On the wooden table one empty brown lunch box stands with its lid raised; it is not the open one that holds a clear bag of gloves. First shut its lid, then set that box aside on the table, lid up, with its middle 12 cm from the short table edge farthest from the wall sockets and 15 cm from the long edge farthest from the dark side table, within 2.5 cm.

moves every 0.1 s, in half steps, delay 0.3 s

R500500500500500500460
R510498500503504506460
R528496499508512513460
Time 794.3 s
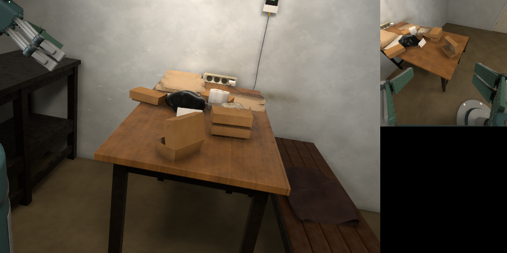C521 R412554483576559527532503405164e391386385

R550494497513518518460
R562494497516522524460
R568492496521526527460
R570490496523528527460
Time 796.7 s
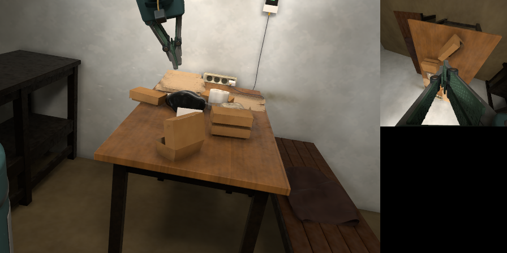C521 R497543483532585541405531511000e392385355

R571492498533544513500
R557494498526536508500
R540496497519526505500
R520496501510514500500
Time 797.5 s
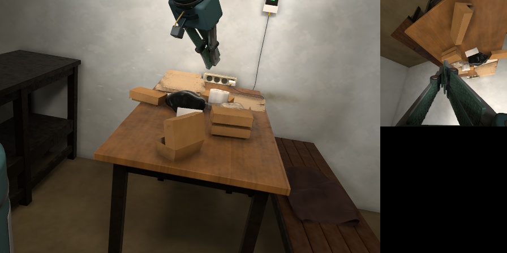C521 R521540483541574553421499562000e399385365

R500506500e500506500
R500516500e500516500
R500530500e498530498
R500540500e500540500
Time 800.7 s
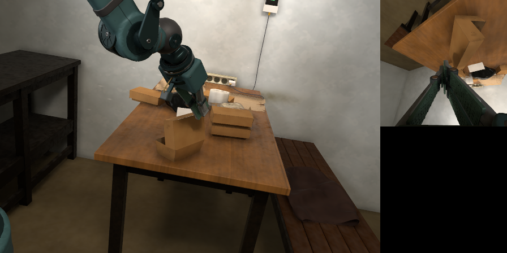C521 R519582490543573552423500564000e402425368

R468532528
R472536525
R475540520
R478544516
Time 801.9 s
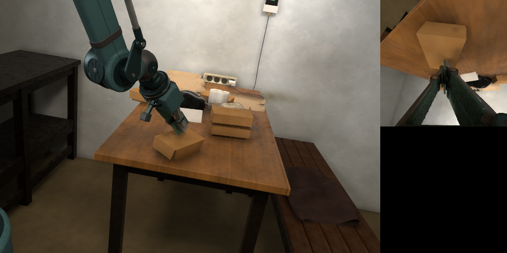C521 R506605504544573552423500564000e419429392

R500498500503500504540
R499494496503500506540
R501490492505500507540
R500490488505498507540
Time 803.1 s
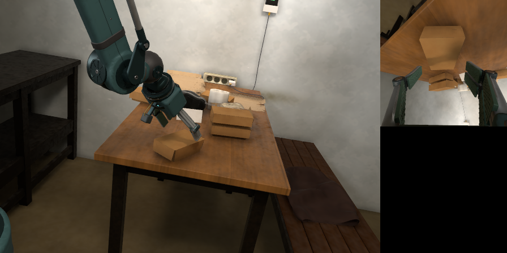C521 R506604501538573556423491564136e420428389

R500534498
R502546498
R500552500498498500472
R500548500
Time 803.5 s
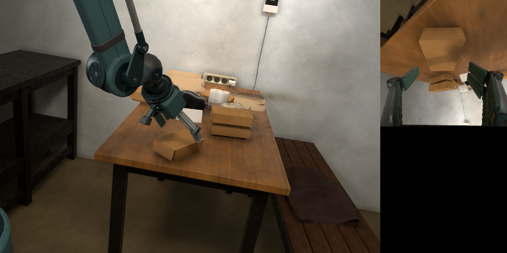C521 R506606501538573556423491564139e421429391

R500536500
R500520498
R500508498
hold
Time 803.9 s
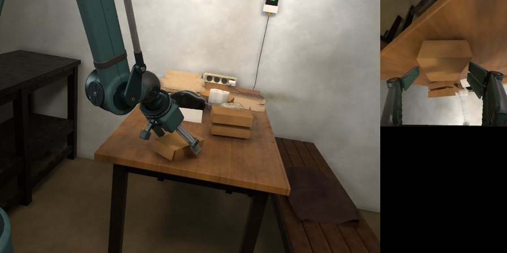C521 R506617501539572557423492563135e430433402

R500500502498500502480
hold
R500500500500500500500
R500500498500500500495
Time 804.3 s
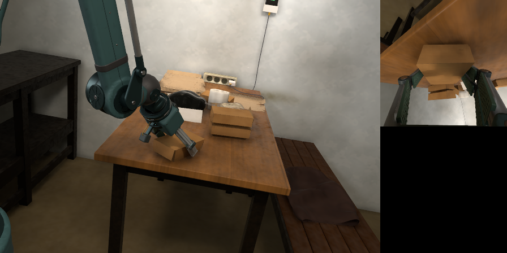C521 R506619501538573556423492563107e433434405

R500500500
R500494500
R500486500
R500476500
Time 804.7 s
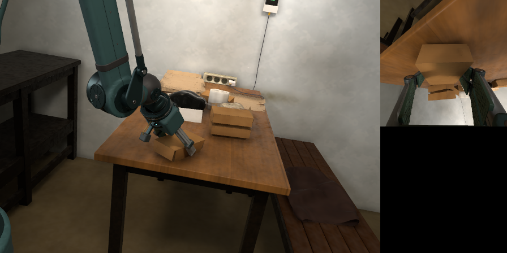C521 R506619501538574556423491563094e432434404

R504466501
R506464499
R510466498504500497500
R510478500
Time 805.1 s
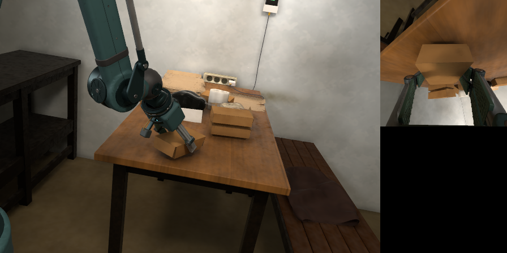C521 R506615501537574556423491563094e430432401

R506492499
hold
hold
R518496499
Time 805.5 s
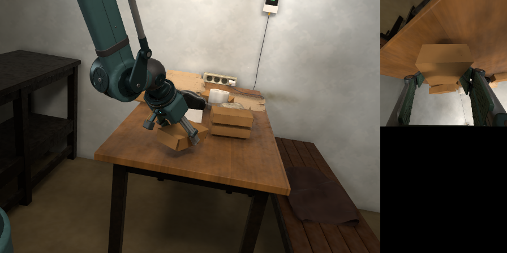C521 R508609501537574556423491563094e424430394

R540490495
R562486493
R580484490
R594490490
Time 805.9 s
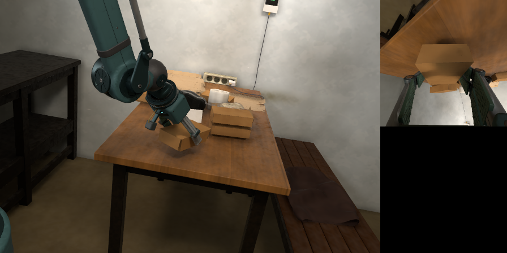C521 R511608501538573557423491563094e425430394

R600496489500502498500
R602506491
R600516489
R598524489
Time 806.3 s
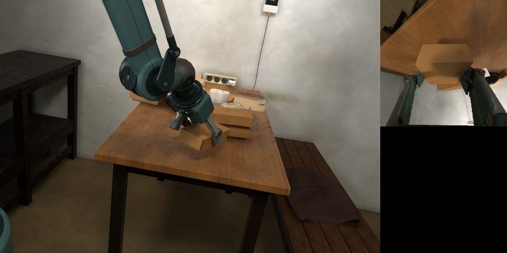C521 R529605499536574557422490562094e430431393

R594526490
R576532493497502496500
R554538493
R528536497
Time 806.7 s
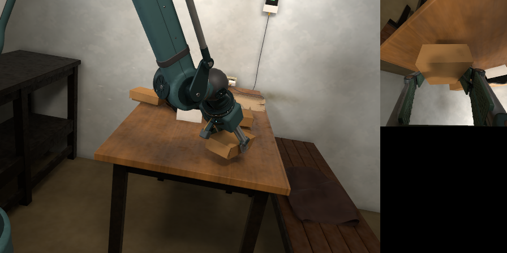C521 R551609497537573557422490562094e444435398

R510530498498502498500
R500522500
R498516500498500500522
R500508500
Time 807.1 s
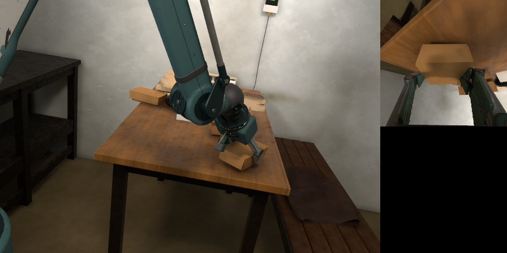C521 R561616496538573557423492563094e456441403

hold
hold
hold
hold
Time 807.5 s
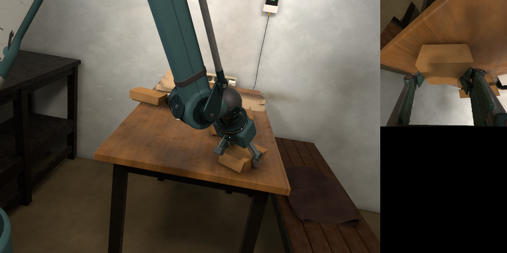C521 R561619496539573556423493563098e458442405

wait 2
R495482495500500500523
R492458487
R484436476
R478424469
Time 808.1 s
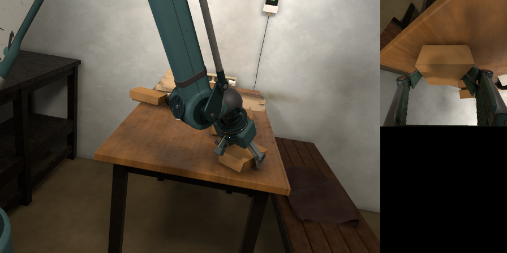C521 R561619496538574556423493563116e458442405

R471418462
R471424460
R476440468
R482456477
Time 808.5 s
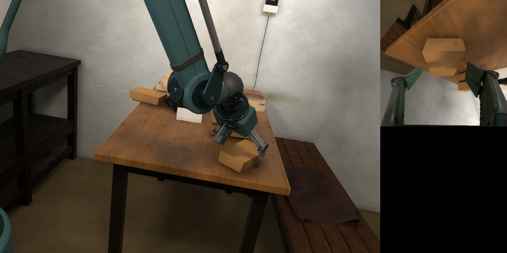C521 R558606491538574555423493563139e446435395

R492478489
hold
R502502502
hold
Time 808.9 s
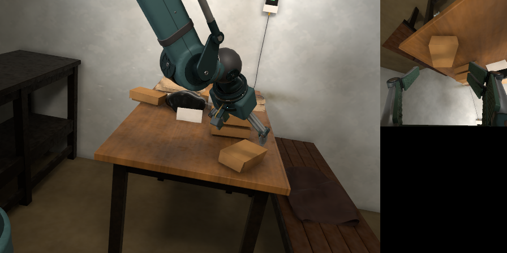C521 R553593484538574555423493563139e430429384

hold
hold
hold
hold
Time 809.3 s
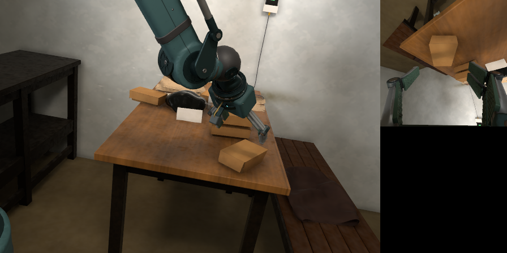C521 R553592484538574556423493563139e430429384

hold
hold
hold
hold
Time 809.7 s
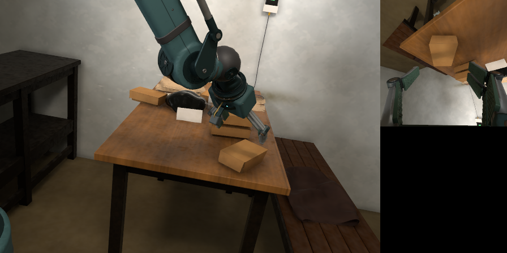C521 R553592484538574556423493563139e430429384

hold
hold
hold
hold
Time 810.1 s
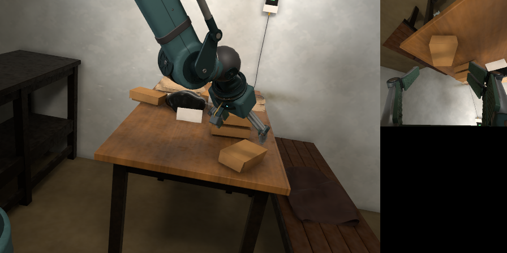C521 R553592484538574556423493563139e430429384

done
